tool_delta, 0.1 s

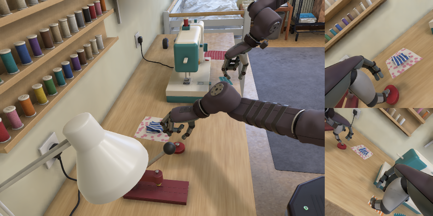R 265 511 990, 0 100 0, -98 0 19, 16, tips 15 19 139, 15 65 140, 7 35 80, -9 32 71, -22 32 63. L 4 603 742, -25 97 8, 92 26 -28, 36, tips 15 -17 139, 24 -67 141, 6 -68 140, -9 -32 70, -22 -32 63. Camera 674, -5 55 84, 100 8 0

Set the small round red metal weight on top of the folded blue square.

R500500500500500500501t500500500m500500500r500500500l500500499 L496506518500500500495t500495500i500503499m500502500r500500499l500500499
